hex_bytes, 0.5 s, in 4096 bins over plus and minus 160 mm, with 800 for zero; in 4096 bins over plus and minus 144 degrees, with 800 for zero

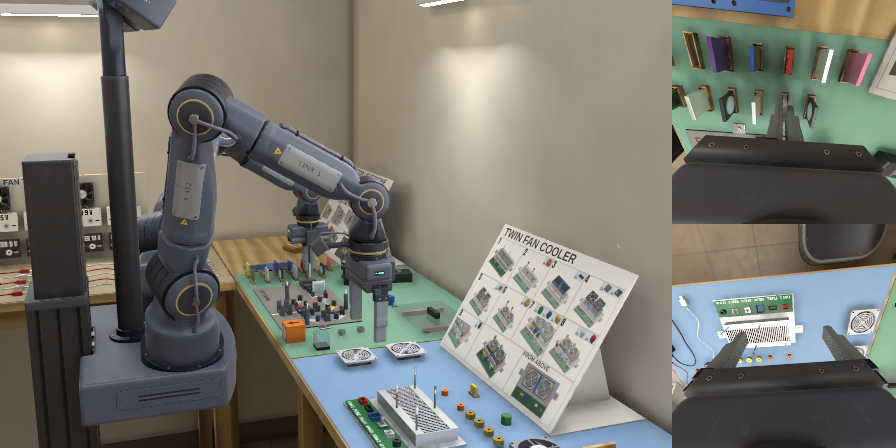R 53 444 1226, 0 100 0, -31 0 95, 110. L -83 567 2056, 0 100 1, 95 0 31, 4. Base. Camera 605, 0 21 98, 100 0 0

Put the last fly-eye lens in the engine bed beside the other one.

8008008008008008000006B97D44CE80180172DFFF800800800
